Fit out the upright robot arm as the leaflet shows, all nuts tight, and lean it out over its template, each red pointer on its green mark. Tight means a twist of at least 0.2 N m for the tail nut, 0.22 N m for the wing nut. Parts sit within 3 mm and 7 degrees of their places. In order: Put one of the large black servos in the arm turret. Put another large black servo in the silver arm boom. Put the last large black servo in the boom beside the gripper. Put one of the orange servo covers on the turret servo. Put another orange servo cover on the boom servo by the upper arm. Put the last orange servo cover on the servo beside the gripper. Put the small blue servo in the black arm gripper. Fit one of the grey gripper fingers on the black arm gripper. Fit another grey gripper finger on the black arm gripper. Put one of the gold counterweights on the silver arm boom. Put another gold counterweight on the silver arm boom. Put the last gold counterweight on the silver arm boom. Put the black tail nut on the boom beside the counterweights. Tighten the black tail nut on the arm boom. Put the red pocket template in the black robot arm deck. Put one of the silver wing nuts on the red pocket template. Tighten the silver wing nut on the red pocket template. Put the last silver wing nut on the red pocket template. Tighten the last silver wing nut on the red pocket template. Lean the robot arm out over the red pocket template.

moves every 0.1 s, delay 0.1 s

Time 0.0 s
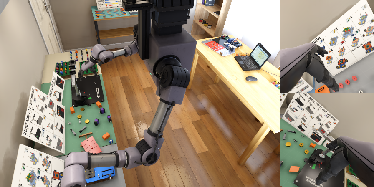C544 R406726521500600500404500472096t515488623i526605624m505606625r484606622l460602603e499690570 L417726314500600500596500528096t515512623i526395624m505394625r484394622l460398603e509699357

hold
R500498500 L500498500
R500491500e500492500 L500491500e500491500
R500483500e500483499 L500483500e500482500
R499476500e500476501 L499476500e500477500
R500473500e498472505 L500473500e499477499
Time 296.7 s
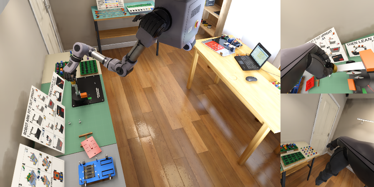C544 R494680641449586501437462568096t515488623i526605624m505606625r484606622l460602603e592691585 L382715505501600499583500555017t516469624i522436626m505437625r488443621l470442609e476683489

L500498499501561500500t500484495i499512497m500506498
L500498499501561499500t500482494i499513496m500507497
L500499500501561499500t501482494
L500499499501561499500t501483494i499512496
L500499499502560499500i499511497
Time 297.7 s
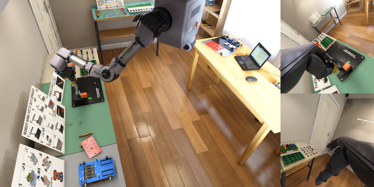C544 R494680641449586502438462568096t515488623i526605624m505606625r484606622l460602603e592691585 L382715504500600498494498400018t515469624i522436626m505436625r488443621l470442609e455668463

L501500500500490499500t499500499i500499500m500498499r500498500l500498500
L500500500499461500500t499500500i500498500m500498500r500498500l499498500
L501500500500445500500t499504500i501494500m500495500r499494500l499494500
L501500500500440501500t500506500i501493499m500494500r499490500l498492500
L500500501500440502500i500496500m500496500r499489500l498492500
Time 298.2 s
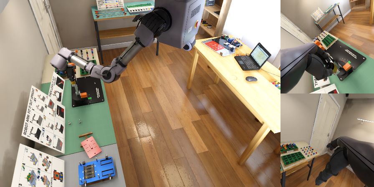C544 R494680641449586501437462568096t515488623i526605624m505606625r484606622l460602603e592691585 L382715504501600498523497403024t515472624i522433626m505433625r488440621l469439609e461672458

L500500502500440502500l498493500
L500500501500439502500
L500500501500440502500
L500500501499439502500
L500500501498440501500i500502500
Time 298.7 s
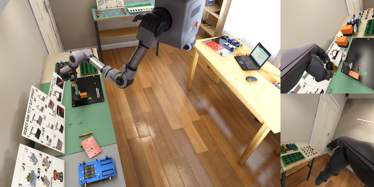C544 R494680641449586502437462568096t515488623i526605624m505606625r484606622l460602603e592691585 L382715505501600500597499477033t515477624i523429626m505429625r487429621l467429609e478684467

L499499502498440501500t500497501i500505500m500504500r500503500l501504500
L499499502498439501500t500493501i499506500m500507500r501507500l501505500
L499499502498439501500t500490500i499506499m500505500r501509500l501505500
L499499500498441500500t500495500i499506500m500505500r500505500l501505500
L500499500499440500500t500499500i500502500m500501500r500505500l501506500
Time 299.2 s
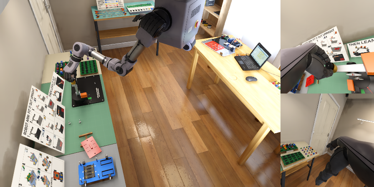C544 R494680641449586502438462568096t515488623i526605624m505606625r484606622l460602603e592691585 L382715505500600500564500577022t515471625i522434626m505435625r488435621l468433609e473680494

L500499500499440500500t502486495i499508497m500503498r500504500l501505500
L501498500498454500500t504472489i499514494m500506497
L501497500498479499500t505470488i499516494m500507497
L500498500499510499500t505471488i499517494m500508497l500501500
L500499500500538499500t505471488i498519494r500501500l500501500
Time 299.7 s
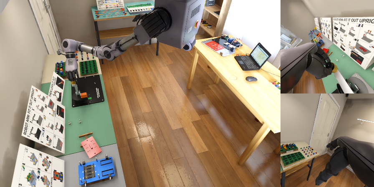C544 R494680641449586502438462568096t515488623i526605624m505606625r484606622l460602603e592691585 L382715505500600499485501599017t514468624i522436625m505437624r488441621l469439609e456662506

L500499500501556499500t505472488
L500499499501561499500t505474490i499518494m500507498
L500499499500560500500t505477491i499517494m500506498
L500499499500560500500t505479492i499515495m500505498
L499499500501560500500t504482494i499513496m500504499
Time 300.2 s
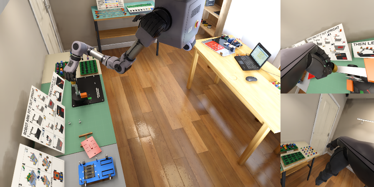C544 R494680641449586501437462568096t515488623i526605624m505606625r484606622l460602603e592691585 L382715505501600499570500572016t514468624i522435626m505437625r488442621l469440609e474681493

L499500500501560500500t503483494i499512496
L499500501501559499500t503484495m500503499
L499500501502560499500t503485495
L500500501502561499500
L500500501502561498500t504483494
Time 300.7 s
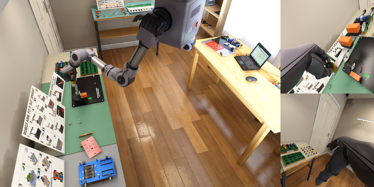C544 R494680641449586501437462568096t515488623i526605624m505606625r484606622l460602603e592691585 L382715504501600497596499471017t514469624i522436625m505437625r488442621l469440609e477684467

L500500501502560498500t504481494i499513496
L500500500502560498500t504480493m500504499
L500500500501560498500t501490497i499506498m500502499
L500500501501560499500t499500500i500501500m500499500
L501499501501546499500t499501500i500499500r500499500l500499500
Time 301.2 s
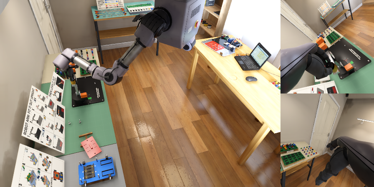C544 R494680641449586502438462568096t515488623i526605624m505606625r484606622l460602603e592691585 L382715504500600498517497401017t515469624i522435625m505437625r488442621l469440609e460671459

L501499501501522499500t500501500m500499500
L501500500500490500500i500499500m500499500r500498500l500498500
L500500500499461500500t500500499i500498500m500498500r500498500l500498500
L501501499499445500500t500505499i500495500m500494500r499494500l499494500
L501501500500439501500t500507500i500495500m500494500r499490500l498492500
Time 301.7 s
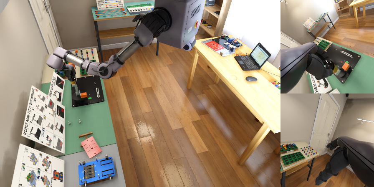C544 R494680641449586501437462568096t515488623i526605624m505606625r484606622l460602603e592691585 L382714504501600498500498400022t514472624i522434625m505435625r488440621l469438609e456668462

L501500501500438502500t501505501r499490500l498491500
L501500502500438502500i500499500m500498501
L500499502500440502500
L500499501500439502500
L500500501499439502500
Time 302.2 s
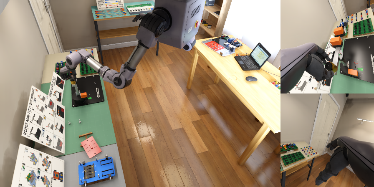C544 R494680641449586502437462568096t515488623i526605624m505606625r484606622l460602603e592691585 L382715505502600499590498456034t515478625i523429626m505429625r487429621l467428609e475682462

L500500501498439502500t500498500i500501500m500501500
L499499501498439502500t500494500i500504500m500504500r500503500l501504500
L499498501498439502500t500493500i499505500m500506500r501507500l501507500
L499498501498438501500t500494500i499506500m500506500r501510500l501505500
L499498501498440501500t500495500i499506500m500506500r500505500l501505500
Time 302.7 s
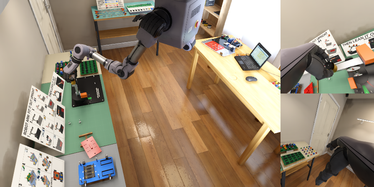C544 R494680641449586502438462568096t515488623i526605624m505606625r484606622l460602603e592691585 L382715505501600500579499561026t515473625i522432626m505432626r487431621l467432609e476683490

L499498500498439501500t500499499i500502499m500501499r500505500l501505500
L500498500498439501500t502484495i499508497m500504498
L501498500498456501500t503473489i499514495m500506497
L501498499498479500500t504469487i499517494m500508497
Lt504470486i499518493m500509496
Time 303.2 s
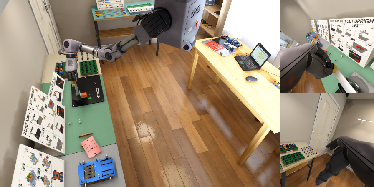C544 R494680641449586502438462568096t515488623i526605624m505606625r484606622l460602603e592691585 L382715505500600500490501599017t515468624i522435625m505436625r488440622l469438609e457664506

Lt504469486i498519493m500510496r500502500l500502500
Lt503471488m500509497
Lt503472488i499517494m500508497
Lt503475490i499516495m500507497
L500499499500515500500t503478492i499514496m500506498
L499499499500539500500t502479492i499513496
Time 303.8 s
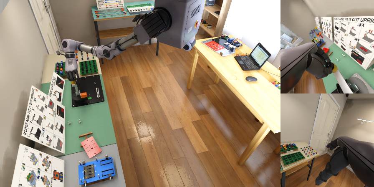C544 R494680641449586502437462568096t515488623i526605624m505606625r484606622l460602603e592691585 L382715505501600499485501599016t515468624i522436625m505437625r488442622l469440609e455661507

L500499498500556500500t502481493i499512496m500506498
L500499498500561501500t502483494i499511497m500505498
L500499498500561501500t502484495
L500499498500560500500i499510497
L500499498500562500500t502482494
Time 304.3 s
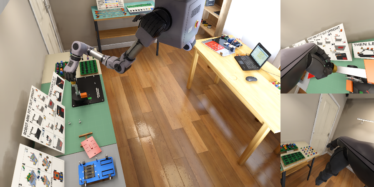C544 R494680641449586501437462568096t515488623i526605624m505606625r484606622l460602603e592691585 L382715505501600499568500573017t515468624i522436625m505437625r488442622l469440609e473681493

L499499498500562500500
L499498498501562501500
L500498499501560500500t502480493i499511496
L500498499501562500500
L499499499501562500500t502479493i499512496m500505498
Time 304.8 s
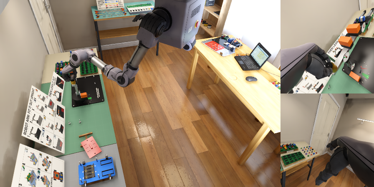C544 R494680641449586501437462568096t515488623i526605624m505606625r484606622l460602603e592691585 L382715505501600498596498471017t515468624i522436625m505437625r488442622l469440609e477684467

L499499499501560500500t503478492i499512496m500506498
L499498499501560499500
L499499500501561499500t501490497i500506498m500503499
L499499500501561499500t500501500i500501500m500501500
L500499500502546499500i500499500m500499500r500499500l500499500
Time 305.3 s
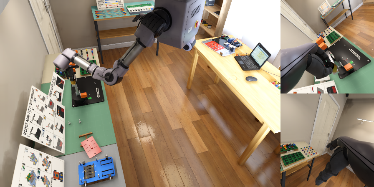C544 R494680641449586502438462568096t515488623i526605624m505606625r484606622l460602603e592691585 L382715504500600497517497401017t515468624i522435625m505437625r488442622l469440609e460671459

L501499501501523499500t500501500
L501500500500491500500t499500500i500499500m500498500r500498500l500498500
L500500500499462500500t499501500i500499500m500498500r500498500l499498500
L501501499500445500500t499505500i500495500m500495500r499494500l499494500
L501501501500440501500t500506500i501494500m500495500r499490500l498492500
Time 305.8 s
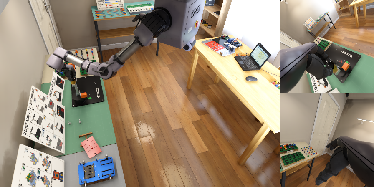C544 R494680641449586501437462568096t515488623i526605624m505606625r484606622l460602603e592691585 L382715504501600498501498400022t515471624i522433625m505434625r488440622l469439609e456668462

L500500501500439502500r499490500l498492500
L500499502500440503500i500499500l499494500
L500499501500440503500
L500499501500439502500
L500499501500439502500
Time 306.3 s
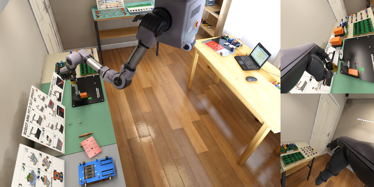C544 R494680641449586501437462568096t515488623i526605624m505606625r484606622l460602603e592691585 L382715504501600499589498455033t515476624i523429625m505429625r487429622l467429609e475682462

L499499501499439502500
L499500501498440501500t500496500i500503500m500504500r500504500l501504500
L499499502498439501500t500495500i499507500m500505500r501507500l501507500
L499499502499439501500i499507500m500505500l501505500
L499499501499439501500t500496500m500505500r500505500l501505500
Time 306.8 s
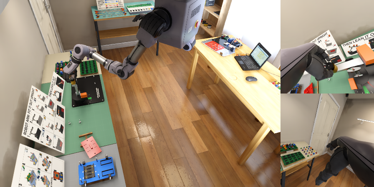C544 R494680641449586502438462568096t515488623i526605624m505606625r484606622l460602603e592691585 L382715505501600500580499560027t515474624i522432625m505432625r487432622l467432610e476683489

L499499500498440500500t500496500i500504500m500505500r500504500l501504500
L499499500498440500500t501500500i500501500m500501500r500504500l501504500
L500498500498455500500t502483495i499509497m500503498r500504500l501504500
L501497500499479500500t504470488i499516494m500508496
Lt504466485i499518493m500510495r500502500
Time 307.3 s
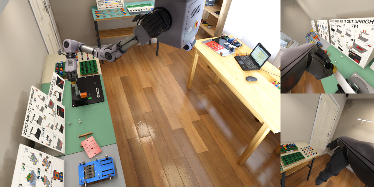C544 R494680641449586502438462568096t515488623i526605624m505606625r484606622l460602603e592691585 L381715505500600499489501599019t515471624i522437625m505436626r488439622l469439610e456663506

Lt503471488i499517494m500510496
Lt503470488i499518494m500511496r500502500l500502500
L502499499t502472488i499517494
Lt502475491i499514495m500509497
L502500499500507499500t504464483i498520492m500512495
L502500500499519499500t504461480i498522490m500513494
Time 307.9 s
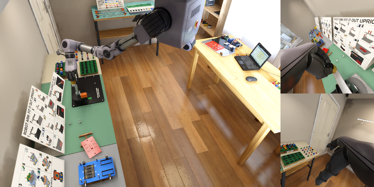C544 R494680641449586502437462568096t515488623i526605624m505606625r484606622l460602603e592691585 L381715505500600499485501599016t515469624i522438625m505436625r488442622l470442610e455662506

L502500500499527499500t504459479i498524490m500516494r500502500l500501500
L503499499500530499500l500502500
L503499498500531499500m500516493r500502500
L503500498500530499500i498525489m500517492
L503500498500530499500
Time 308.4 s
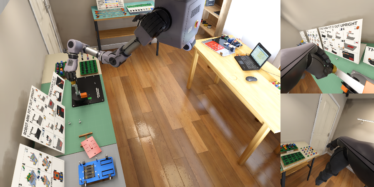C544 R494680641449586502437462568096t515488623i526605624m505606625r484606622l460602603e592691585 L381715505500600499530501595015t515468624i522438626m505436626r488444622l470443610e465673501

L503500498500531500500
L503500498500531500500
L502500498500531499500
L501500498499530499500
L501500498500530500500
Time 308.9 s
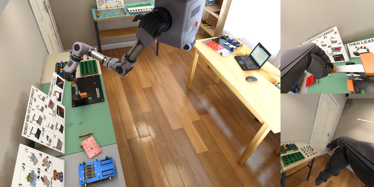C544 R494680641449586501437462568096t515488623i526605624m505606625r484606622l460602603e592691585 L381715505501600499576500565015t515467624i522439625m505436626r489445622l470444609e475682492

L501500497500531500500
L501500497500531500500
L501500497500531500500
L500500497500531500500t507460479i498522490
L500500497500531499500
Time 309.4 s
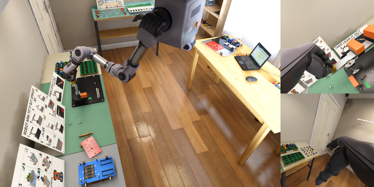C544 R494680641449586501437462568096t515488623i526605624m505606625r484606622l460602603e592691585 L382715506501600499599500517015t514468624i522440625m505436626r489445622l470444609e479686479

L500499497500531499500
L500499497500531500500
L499499497500531500500
L499499497500531500500
L498499498500531500500
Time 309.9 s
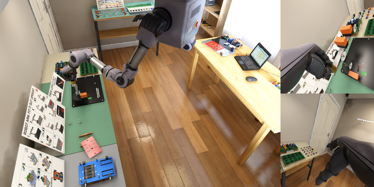C544 R494680641449586501437462568096t515488623i526605624m505606625r484606622l460602603e592691585 L382715505501600499593498462015t515468624i522440625m505436626r489445622l470444609e477683464

L498499498500531500500
L498499498501531500500
L498499498501530500500
L498499498500530500500
L498499499500531500500
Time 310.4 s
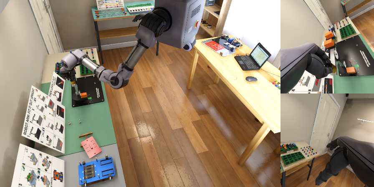C544 R494680641449586501437462568096t515488623i526605624m505606625r484606622l460602603e592691585 L383715505501600499559498419015t515468624i522440625m505436626r489445622l470444609e469677456

L498499499500531500500
L498499499501531500500
L497499500501531500500
L497499500500531500500
L497498500500530500500
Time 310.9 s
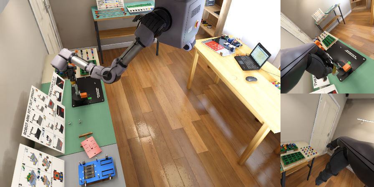C544 R494680641449586502437462568096t515488623i526605624m505606625r484606622l460602603e592691585 L383715504501600499507499400014t515468624i522440625m505436626r489445622l470444609e458670460

L498498501500524500500
hold
hold
L500500500500500500500t504460479m500517492
hold
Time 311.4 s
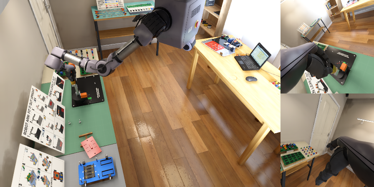C544 R494680641449586502437462568096t515488623i526605624m505606625r484606622l460602603e592691585 L383715504501600499476499403014t516468624i522440625m505436626r489445622l470444609e451664468

hold
hold
hold
L500500500500500500500
hold
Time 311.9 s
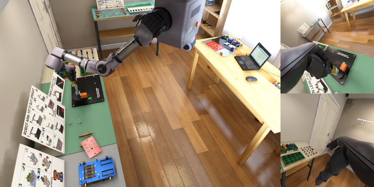C544 R494680641449586501437462568096t515488623i526605624m505606625r484606622l460602603e592691585 L383715504502600499476499403014t513467624i522440625m505436626r489445622l470444609e452665467

hold
Li498520491m500519491
L500500500
hold
hold
hold
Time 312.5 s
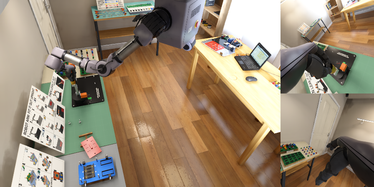C544 R494680641449586502437462568096t515488623i526605624m505606625r484606622l460602603e592691585 L383715504502600499476499403014t512467624i522441625m505435626r489445622l470444609e452665467

Lt506470487i499515494m500515494
Lt502489497i500505498m500505498
Lt500501500i500499500m500499500
Lr500499500l500499500
Lr500498500l500498500
Lt500500499i500500499m500499500
Lt500502500i500498500m500497500r500496500l499496500
Lt501507500i501493500m500494499r499491500l499494500
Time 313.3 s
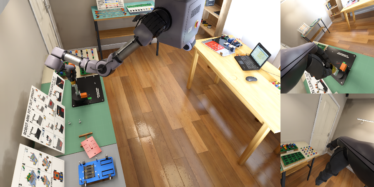C544 R494680641449586502437462568096t515488623i526605624m505606625r484606622l460602603e592691585 L383715504502600499476499403020t512470624i522438625m505432626r488443622l470442609e452665467

Lt502509500i501488500m500493499r499487500l498489500
Lt502507500i501492500m500496499
Lt502503500m500499500r499493500l498492500
Lm500502500
L500500500500496500500
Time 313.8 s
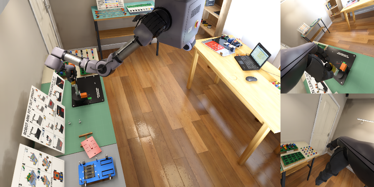C544 R494680641449586502437462568096t515488623i526605624m505606625r484606622l460602603e592691585 L383715504502600499476499403036t514478624i523428625m505426625r487429622l467430610e452665467

L498500501499476501500i500501500m500502500
L497500502499454501500
L500500502500443501500
L500499502500441502500
L500500502500441502500
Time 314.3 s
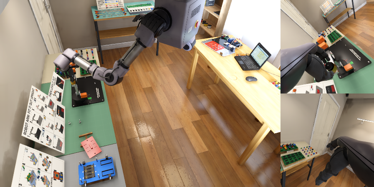C544 R494680641449586501437462568096t515488623i526605624m505606625r484606622l460602603e592691585 L382715504502600498541497409035t515478624i523429625m505429625r487428622l467428610e463673457

L500500502500439502500
L500500501500439502500
L500499501499440502500
L500500501498440501500
L500500501498439501500
